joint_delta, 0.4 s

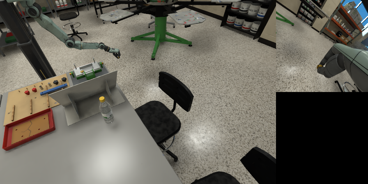R joints 8 23 55 -11 -28 14, 765 -92 698, 22 -5 -97, 94 -24 23, 0, tips 20 43 149, 22 64 151, 8 54 75, -13 52 68. Torso joints 646. Base. Camera 400 -1791 1747, 23 67 -71, 92 -39 -7

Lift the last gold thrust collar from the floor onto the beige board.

R500503487497509504500t502513496i502488496 T543 B500500500
